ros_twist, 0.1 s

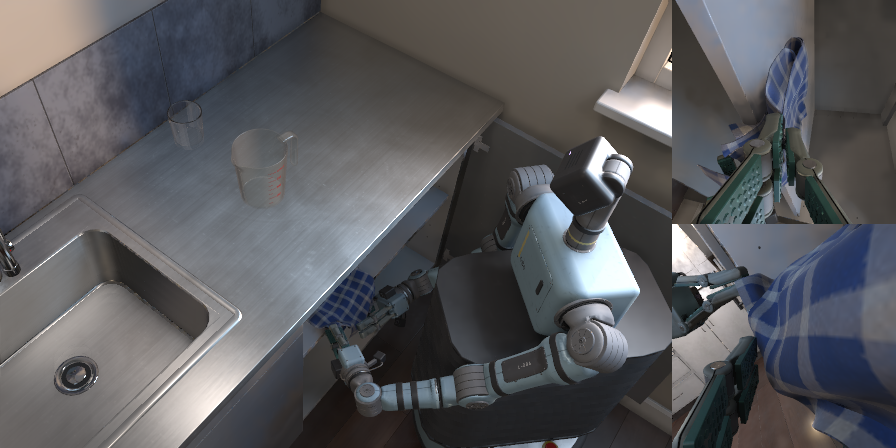R 435 -130 479, 86 51 0, 42 -71 -56, 45. L 511 -70 563, 22 -94 -26, 6 -25 97, 2. Camera 675 782 2090, -11 -61 -78, -99 13 4

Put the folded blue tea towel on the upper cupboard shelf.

right_twist: {linear: {x: -0.010, y: -0.010, z: -0.024}, angular: {x: -0.05, y: -0.03, z: -0.01}}
right_gripper: {position: 0.013}
left_twist: {linear: {x: 0.000, y: 0.000, z: 0.000}, angular: {x: 0.00, y: 0.00, z: 0.00}}
left_gripper: {position: 0.000}
